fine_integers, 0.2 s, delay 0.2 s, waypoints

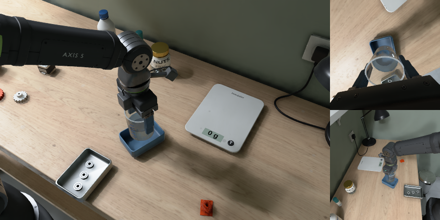R 391 -173 101, 0 0 -100, -38 -93 0, 74. Camera -13 -516 759, 54 35 -77, 53 -85 -2
39132,-17270,10130,30805,-6040,-10,7407

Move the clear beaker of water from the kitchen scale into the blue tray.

39155,-17069,7055,30806,-6052,1,6400
